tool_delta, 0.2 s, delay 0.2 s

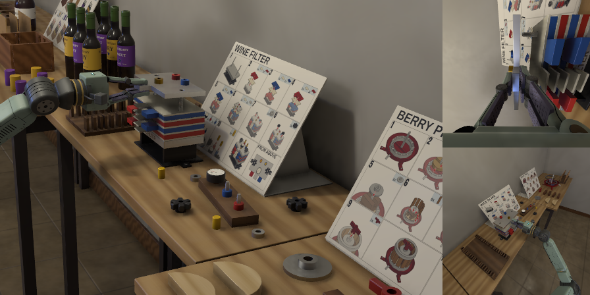R -188 470 1708, 88 1 47, -1 100 -1, 12. Base. Camera 655, 1 34 94, 100 -3 0

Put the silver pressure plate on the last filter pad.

R499508499501500500488 B500500500
